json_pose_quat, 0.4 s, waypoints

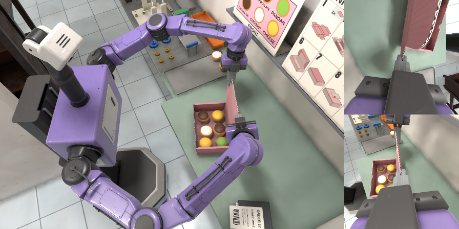R 609 -71 247, 13 82 -56, 98 -1 21, 2. L 617 153 177, -7 -28 -96, -100 1 7, 2. Base. Camera 424 -507 1018, -6 52 -85, 100 -2 -8
{"right": {"position": [0.609, -0.071, 0.247], "rotation": [0.257, -0.594, -0.653, -0.392], "gripper": 0.002}, "left": {"position": [0.617, 0.153, 0.177], "rotation": [0.123, 0.698, -0.701, 0.074], "gripper": 0.002}, "base": [0.000, 0.000, 0.000]}

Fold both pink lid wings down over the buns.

{"right": {"position": [0.586, -0.071, 0.230], "rotation": [0.033, -0.437, -0.704, -0.559], "gripper": 0.000}, "left": {"rotation": [0.125, 0.699, -0.700, 0.074], "gripper": 0.000}}
